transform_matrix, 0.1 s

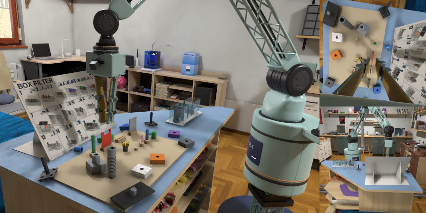R 824 105 144, 0 0 -100, 82 -57 0, 24. Base. Camera 751 1014 465, -14 -95 -29, -99 13 6
matrix: 0.572 0.820 -0.002 0.824 0.820 -0.572 -0.001 0.105 -0.002 -0.001 -1.000 0.144; gripper: 0.024
base: 0.000 0.000 0.000

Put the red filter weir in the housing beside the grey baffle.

matrix: 0.573 0.820 -0.001 0.825 0.820 -0.573 0.000 0.105 -0.001 -0.001 -1.000 0.137
